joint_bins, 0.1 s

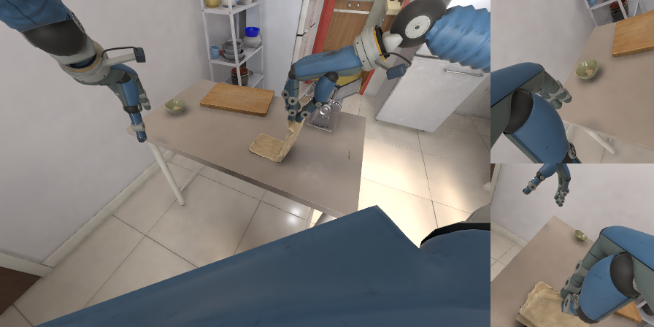R joints 133 86 59 128 -79 -51 -4, 531 -347 189, 14 12 -98, 71 68 18, 0, tips 27 58 199, 38 79 199, 8 79 199, -22 81 194. L joints 154 -16 4 110 30 -7 -14, 697 135 167, 0 0 -100, -100 0 0, 154, tips 26 17 196, 37 -167 198, 7 -168 200, -22 -169 194. Torso joints 100. Camera 92 -29 522, 63 -21 -74, -32 -95 0

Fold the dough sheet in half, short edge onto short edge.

130 135 130 130 130 125 124 0 128 128 128 128 128 128 128 128 128 128 128 128 128 128 128 128 128 128 128 255 128 128 128 128 128 128 128 128 128 128 128 128 128
